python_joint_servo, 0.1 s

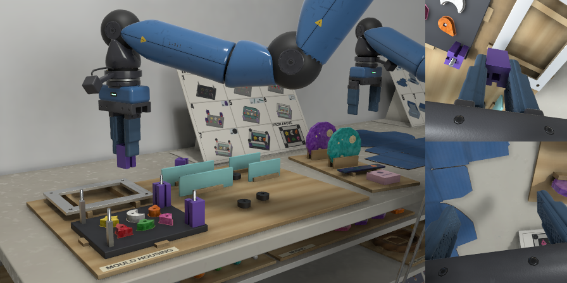R joints 8 11 103 0 -114 -8, 485 -272 141, 0 0 -100, 0 100 0, 94. L joints 36 26 79 0 -105 -113, 492 513 132, 0 0 -100, 98 22 0, 25. Torso joints 793. Base. Camera -318 960 345, 76 -62 -21, -63 -77 1
right.servo_j([0.138, 0.189, 1.806, 0.001, -1.995, -0.138])
right.gripper.move(0.094)
left.servo_j([0.626, 0.453, 1.387, 0.003, -1.841, -1.979])
left.gripper.move(0.025)
torso.move(0.793)
base.move(0.000, 0.000, 0.000)

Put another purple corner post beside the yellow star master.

left.servo_j([0.748, 0.520, 1.276, 0.002, -1.799, -2.250])
left.gripper.move(0.000)
